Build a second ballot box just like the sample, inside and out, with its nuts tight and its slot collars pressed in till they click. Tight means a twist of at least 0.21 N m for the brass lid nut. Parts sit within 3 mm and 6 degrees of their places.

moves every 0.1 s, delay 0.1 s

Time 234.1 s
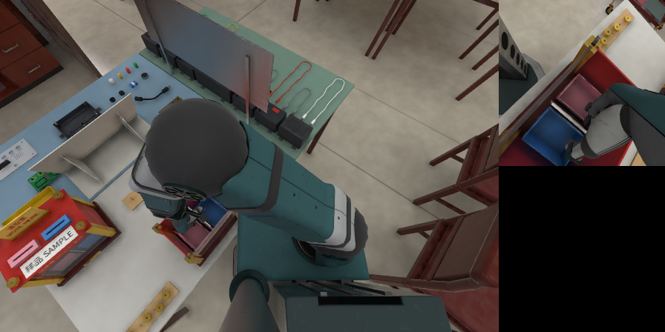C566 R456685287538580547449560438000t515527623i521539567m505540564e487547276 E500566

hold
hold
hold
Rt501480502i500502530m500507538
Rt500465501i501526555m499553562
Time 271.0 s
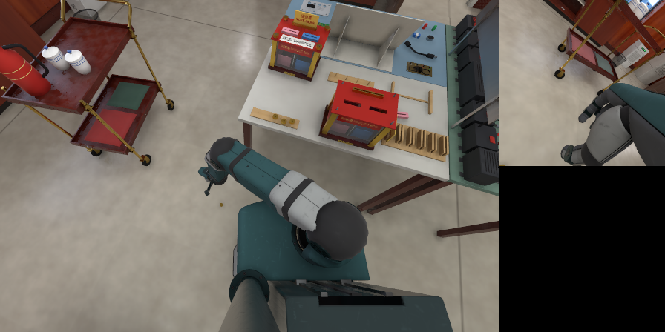C566 R442775353501600501425500566028t515517624i515576625m507543574e483638321 E500566

R500517500e500517500
R500520500e500520500
R500523500e501523500
R501525500e501526499
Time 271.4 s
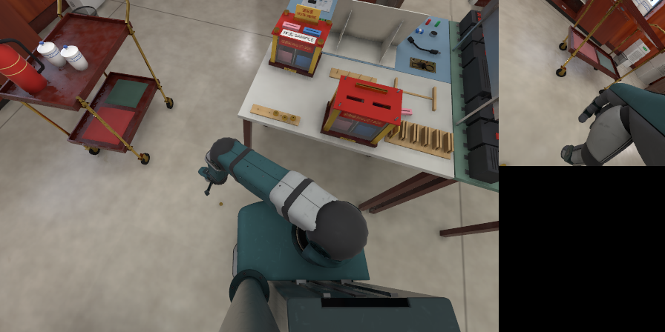C566 R442776354502600501425500566028t515517624i515576625m507543574e483639320 E500566

R500523500e501524499
R500518500e500519500
R500517500e500517500
R500517500e500517500
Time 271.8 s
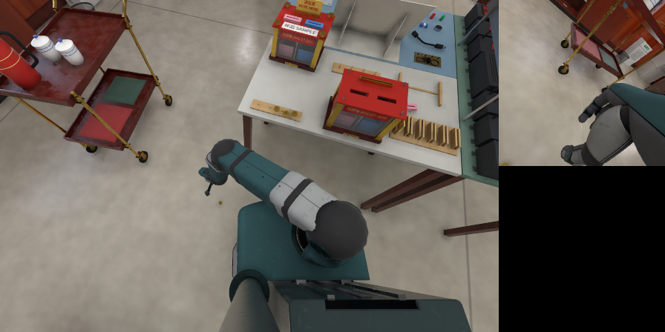C566 R442777353502600501425500566028t515517624i515576625m507543574e483640320 E500566

R500517500e500517500
R500517500e500517500
R500517500e500517500
R500517500e500517500
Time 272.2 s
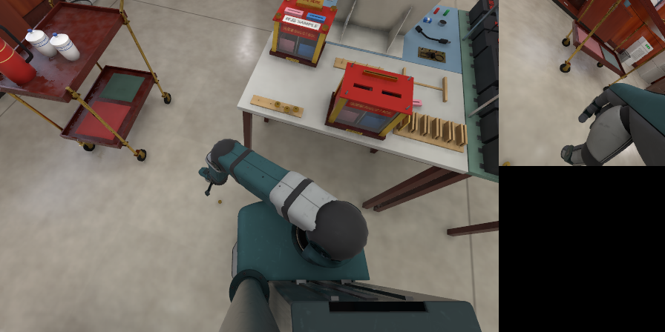C566 R442777353501600501425500566028t515517624i515576625m507543574e483640320 E500566

R500517500e500518500
R500517500e500517500
R500517500e500517500
R500516500e499516501
